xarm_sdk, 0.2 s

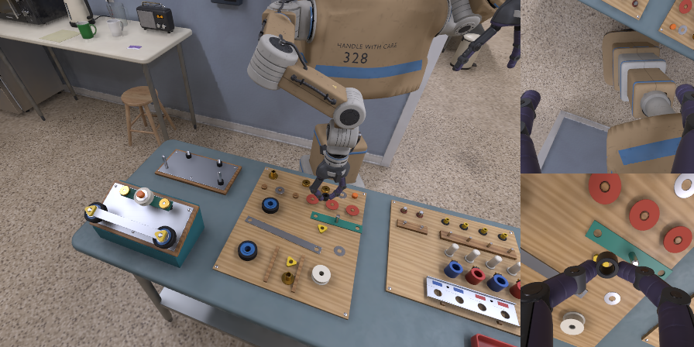R 389 -186 997, 1 0 -100, -6 100 0, 14, tips 0 -16 145, 0 15 146. L 282 202 1341, 0 0 -100, 0 -100 0, 126, tips 0 75 146, 0 -74 147. Base. Camera 915 -449 1653, -70 8 -71, 11 99 0
right.set_servo_cartesian([389.4, -185.8, 996.6, 180.0, 0.7, -176.4])
right.set_gripper_position(98)
right.move_thumb(0.0, -16.1, 145.1)
right.move_index(0.0, 15.0, 146.0)
left.set_servo_cartesian([282.3, 202.2, 1340.6, 179.9, 0.1, 0.1])
left.set_gripper_position(850)
left.move_thumb(0.0, 74.6, 146.0)
left.move_index(0.0, -74.0, 146.6)
base.move(0.0, 0.0, 0.0)

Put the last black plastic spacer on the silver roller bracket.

right.set_servo_cartesian([364.6, -219.1, 1002.3, 179.9, 0.1, -179.4])
right.set_gripper_position(4)
right.move_thumb(0.0, -4.6, 140.3)
right.move_index(0.0, -2.7, 138.2)
left.set_servo_cartesian([282.4, 201.8, 1340.7, 180.0, 0.1, 0.1])
